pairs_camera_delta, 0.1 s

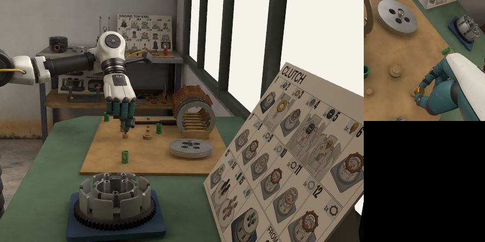R -151 12 1136, -4 96 28, 38 27 -88, 3, tips 15 33 124, 16 57 126, 7 44 66, -10 41 58, -22 41 53. Base. Camera 1175, 4 -96 -28

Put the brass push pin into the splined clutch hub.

position x=+1 y=-13 z=-7 grip=-3 thumb thumb_x=+2 thumb_y=+11 thumb_z=-3 index index_x=+2 index_y=-12 index_z=-4 middle middle_x=+0 middle_y=+1 middle_z=-3 ring ring_x=+0 ring_y=+1 ring_z=-2 little little_x=+0 little_y=+1 little_z=-2 | base forward=+0 left=+0 turn_left=+0.0
